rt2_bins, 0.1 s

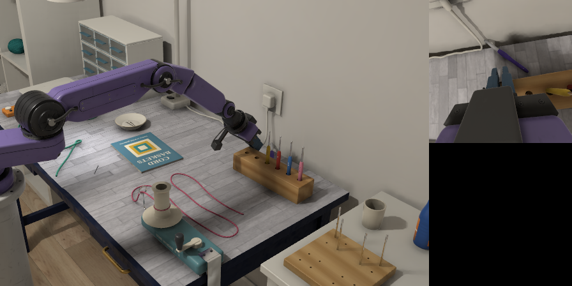R 783 -9 62, 65 3 -76, 4 -100 0, 11. Camera -197 -964 813, 57 67 -48, 77 -64 2

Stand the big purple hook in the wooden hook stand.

0 127 128 128 128 128 128 225
